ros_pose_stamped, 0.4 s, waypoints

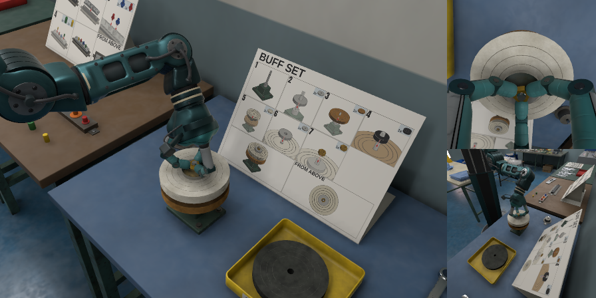R 540 77 141, 1 0 -100, -26 97 0, 15, tips 0 -16 136, 14 8 136, -14 8 136. Base. Camera 384 -525 726, 26 71 -65, 94 -33 2
pose: {position: {x: 0.5402, y: 0.0773, z: 0.1407}, orientation: {x: -0.129, y: 0.992, z: 0.000, w: 0.004}}
gripper: {position: 0.0149}
thumb: {thumb_x: 0.0000, thumb_y: -0.0155, thumb_z: 0.1362}
index: {index_x: 0.0137, index_y: 0.0079, index_z: 0.1361}
middle: {middle_x: -0.0137, middle_y: 0.0079, middle_z: 0.1360}
base: {forward: 0.0000, left: 0.0000, turn_left: 0.000}

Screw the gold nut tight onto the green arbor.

pose: {position: {x: 0.5405, y: 0.0781, z: 0.1403}, orientation: {x: 0.336, y: 0.942, z: 0.007, w: 0.011}}
gripper: {position: 0.0000}
thumb: {thumb_x: 0.0000, thumb_y: 0.0020, thumb_z: 0.1212}
index: {index_x: -0.0105, index_y: -0.0060, index_z: 0.1132}
middle: {middle_x: 0.0105, middle_y: -0.0060, middle_z: 0.1132}
